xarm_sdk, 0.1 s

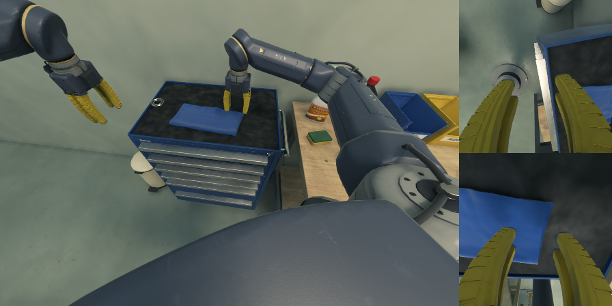R 596 -283 1033, 0 1 -100, -58 -81 -1, 61. L 644 190 1128, 2 -1 -100, 81 -58 2, 60. Camera 87 -29 1475, 54 -23 -81, -40 -92 0
right.set_servo_cartesian([595.7, -283.1, 1033.3, -179.5, 0.0, -35.7])
right.set_gripper_position(469)
left.set_servo_cartesian([643.8, 190.4, 1128.1, 178.6, -0.4, 54.3])
left.set_gripper_position(466)

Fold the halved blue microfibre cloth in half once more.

right.set_servo_cartesian([595.8, -283.3, 1033.5, -179.5, 0.1, -35.6])
right.set_gripper_position(464)
left.set_servo_cartesian([638.3, 200.4, 1129.1, 179.8, 0.1, 54.3])
left.set_gripper_position(461)
